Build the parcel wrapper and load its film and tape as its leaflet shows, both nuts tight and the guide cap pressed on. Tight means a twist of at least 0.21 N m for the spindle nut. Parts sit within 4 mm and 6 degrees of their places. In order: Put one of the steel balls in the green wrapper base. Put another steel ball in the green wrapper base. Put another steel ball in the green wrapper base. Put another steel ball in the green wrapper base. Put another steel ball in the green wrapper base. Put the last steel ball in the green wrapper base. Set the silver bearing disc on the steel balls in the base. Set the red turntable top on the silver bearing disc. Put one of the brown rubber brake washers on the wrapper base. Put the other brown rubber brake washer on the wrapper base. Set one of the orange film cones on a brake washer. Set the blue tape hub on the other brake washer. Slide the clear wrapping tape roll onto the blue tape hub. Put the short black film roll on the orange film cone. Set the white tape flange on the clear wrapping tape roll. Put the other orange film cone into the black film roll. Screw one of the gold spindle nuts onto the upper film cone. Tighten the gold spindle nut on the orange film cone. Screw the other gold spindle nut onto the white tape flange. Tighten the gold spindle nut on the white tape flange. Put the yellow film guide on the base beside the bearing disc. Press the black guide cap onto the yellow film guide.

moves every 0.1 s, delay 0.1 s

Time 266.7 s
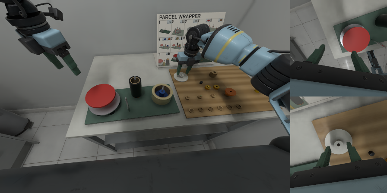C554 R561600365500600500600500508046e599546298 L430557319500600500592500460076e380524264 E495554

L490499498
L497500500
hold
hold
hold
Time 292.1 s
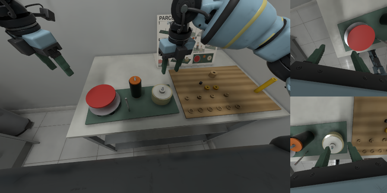C554 R535571333500600500597500526049e603533296 L428558319500600500592500460076e379525263 E495554

R542509506500504500500e529503485
R543513505500503500500e528506484
R543515504499503499500
R542514504500504500496
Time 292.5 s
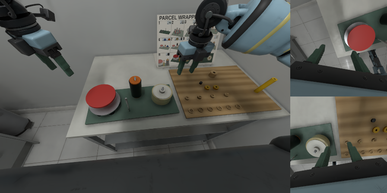C555 R554576336500600500598500521049e615535289 L428559319500600500592500460076e379525263 E495554

R542516504500504500500
R542515505500504500497
R541515505500504499500
R541516505500504499500
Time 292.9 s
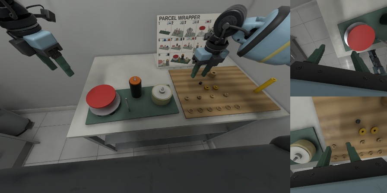C554 R572582338500600500599500515044e625539281 L428559319500600500592500460076e379525263 E495554

R540516506500503500500
R538518506500503500500
R531526504
R522533501500501500503
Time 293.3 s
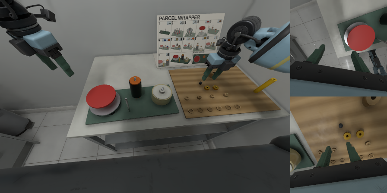C554 R589590340500600500600500510044e631543275 L428559319500600500592500460076e379525263 E495554

R514529500e505506494
R507520501501500500497
R502510501
hold
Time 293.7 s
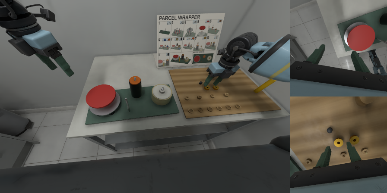C554 R594601340500600500600500510042e632545273 L428559319500600500592500460076e379525263 E495554

hold
R500500499
hold
R500500500
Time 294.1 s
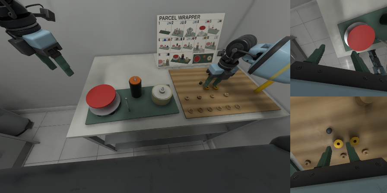C554 R594601340500600500600500510042e632545273 L428558319500600500592500460076e379525263 E495554

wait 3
R500501501
R500503502
R500505502
R500506502
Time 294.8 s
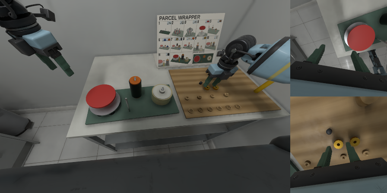C554 R594602341500600500600500510042e632545274 L428559319500600500592500460076e379525263 E495554

R500506502
R499505502
R499505501
R500505501
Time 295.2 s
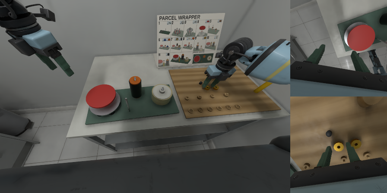C554 R594605341500600500600500510042e631546274 L428559319500600500592500460076e379525263 E495554

R500505501
R500505501
R500504500
hold
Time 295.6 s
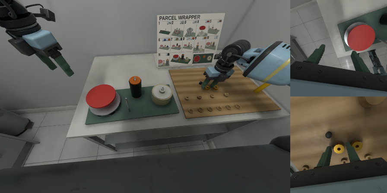C554 R594607342500600500600500510042e631547274 L428559319500600500592500460076e379525263 E495554

R500501500
hold
hold
R499500499
R499500498
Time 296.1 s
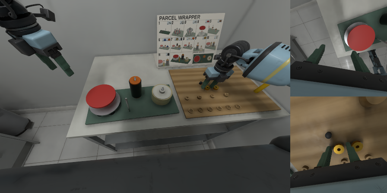C554 R593607342500600500600500510042e631547274 L428559319500600500592500460076e379525263 E495554

R500501497
hold
hold
hold
R500500500500500500493
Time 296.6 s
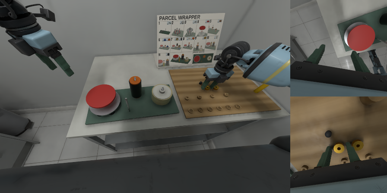C554 R593608341500600500600500510042e632547274 L428559319500600500592500460076e379525263 E495554

hold
R500500500500500500493
hold
R500500500500500500493
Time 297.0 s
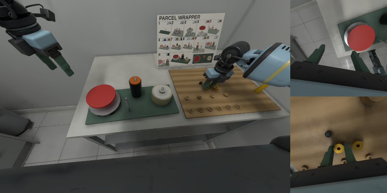C554 R594608341500600500600500510030e632547274 L428559319500600500592500460076e379525263 E495554

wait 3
R500500500500500500493
hold
hold
R500490500
R499479500
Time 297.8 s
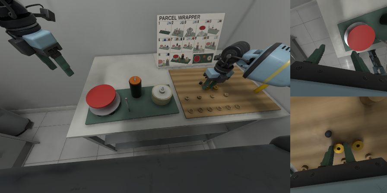C554 R593606341500600500600500510028e632546274 L428559319500600500592500460076e379525263 E495554

R495469500
R490466500
R481468500499498500500
R472473498499495500500
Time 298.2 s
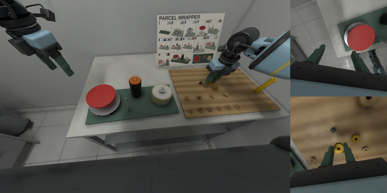C554 R589593341500600500599500511028e630542276 L428558319500600500592500460076e379525263 E495554

R466479496500494500500
R464482496500494500500e486491515
R464482496500494500500e484490516
R464481496500494500500e482491516
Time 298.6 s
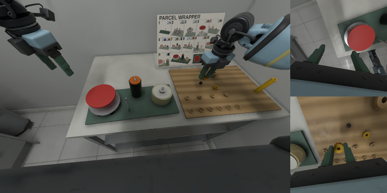C555 R574583339501600500598499520028e624538282 L428558318500600500592500460076e379525263 E495554

R464482496500494500500e481492516
R464484496499494500500e480492516
R465485496499494500500
R465483496500494501500
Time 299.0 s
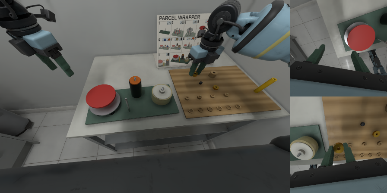C555 R558576337501600499596499528028e616535289 L428558319500600500592500460076e379525263 E495554

R464487495500493501500
R463490495500493500500
R461493495500493500500
R461495495500493500500
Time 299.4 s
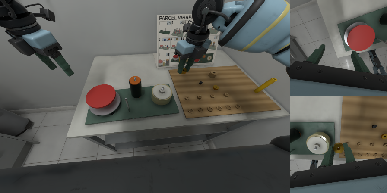C554 R542572335501600499592500538028e606533295 L428558319500600500592500460076e379525263 E495554

R461496495500493500500
R460496494500493501500
R460495494500493501500e470493510
R460495495500492500500
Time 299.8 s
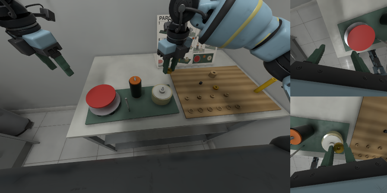C555 R525570333500600499588500548028e593532300 L428559319500600500592500460076e379525263 E495554

R460495495501492500500
R460496494500493500500
R461495495500493501500
R461496495500493501500
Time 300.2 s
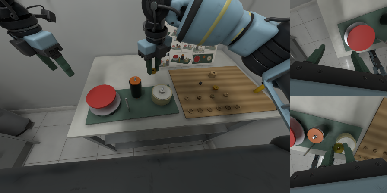C554 R508569331500600499582500558028e578530303 L428559319500600500592500460076e379525263 E495554

R462502496501494500500
R465508497501495500500
R474511497
R485511498
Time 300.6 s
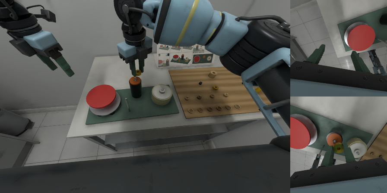C554 R493571329500600500577500563028e565530304 L428559319500600500592500460076e379525263 E495554

R494507499
hold
R500500500
hold
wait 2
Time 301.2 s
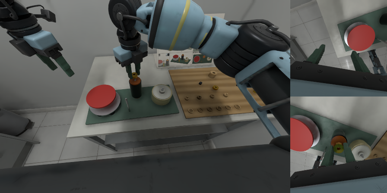C554 R492573329500600500578500563028e563531304 L428559319500600500592500460076e379525263 E495554

R501502500
R501503500
R501504500
hold
hold
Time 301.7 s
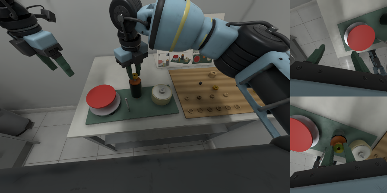C554 R492574329500600500578500563028e564532304 L428559319500600500592500460076e379525263 E495554

hold
R500501500
hold
R500502500
R500502500
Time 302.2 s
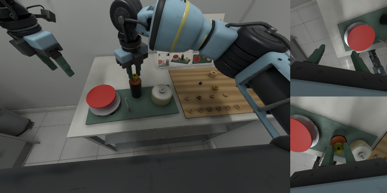C554 R492575329500600500578500563028e564532304 L428559319500600500592500460076e379525263 E495554

R500502500
hold
R501501500
R501502500
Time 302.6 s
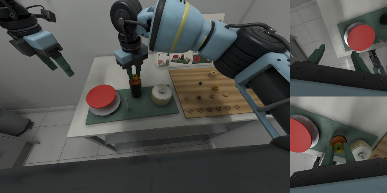C554 R492575329500600500578500563028e564533304 L428559319500600500592500460076e379525263 E495554

R500502500
R500502500
hold
R500501500
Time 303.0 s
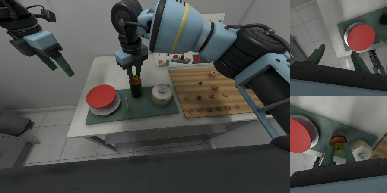C554 R492576329500600500578500563028e564533304 L428559319500600500592500460076e379525263 E495554

R501501500
R501502500
R500500500
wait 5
R500500500500501500500
R501500501500513500500
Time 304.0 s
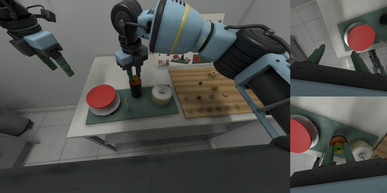C554 R492576329500600500578500563028e564533304 L428559319500600500592500460076e379525263 E495554

R501501501500529500500
R501502500500538499500
R500502500500540500500
R500502500500540500500
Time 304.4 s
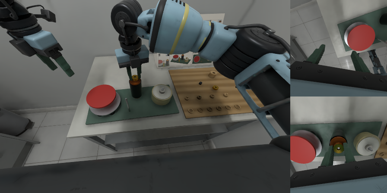C554 R492576329500600500598500518028e564533304 L428559319500600500592500460076e379525263 E495554

R500502500499540500500
R500502500500540500500
R500502500500540500500
R500502500500540500500
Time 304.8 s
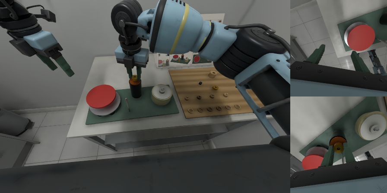C554 R492576329500600500591500459028e564533304 L428559319500600500592500460076e379525263 E495554

R500502500500541500500
R500502500500541500500
R500502501500540500500
R499501501500540500500
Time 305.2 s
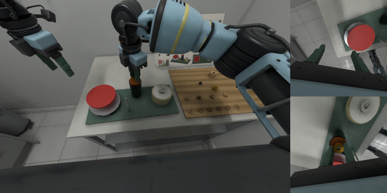C554 R492576329500600500552500414028e564533304 L428559319500600500592500460076e379525263 E495554

R499502501500540500500
R499502501500540500500
R499502501500540500500
R499501501500540500500
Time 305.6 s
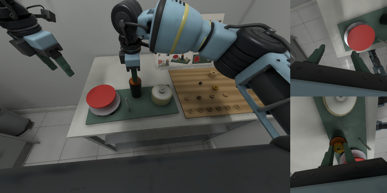C554 R492576329500600499494499400028e564533304 L428559319500600500592500460076e379525263 E495554

R500502501500540500500
R500502501501540500500
R500502501501540499500
R500502501500540499500
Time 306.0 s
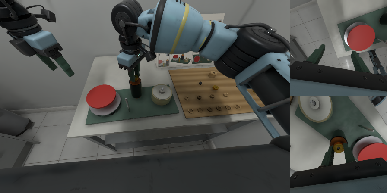C554 R492577329500600500439500421027e564533304 L428559319500600500592500460076e379525263 E495554

R500501501500540500500
R500502501500541500500
R500502501500541499500
R500502501500540499500
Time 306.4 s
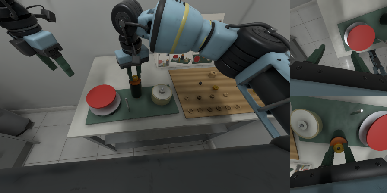C554 R492577329500600500405500469027e564532304 L428559319500600500592500460076e379525263 E495554

R500501501500540500500
R500501501501540500500
R500502501500540499500
R500502501500540499500
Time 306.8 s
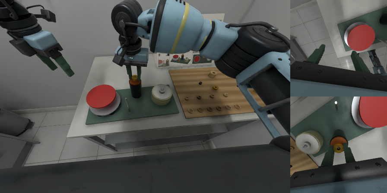C554 R492577329500600500404500528027e564532304 L428559319500600500592500460076e379525263 E495554

R500501501500540500500
R500501501500540500500
R500501501500540500500
R500502501500540499500
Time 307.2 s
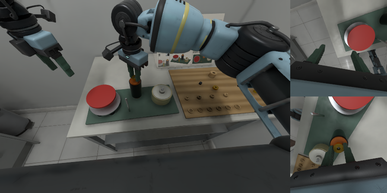C554 R492577329500600500437500578027e565532304 L428559319500600500592500460076e379525263 E495554

R500502501500537499500
R500501501500523500500
R500501501500508500500
hold
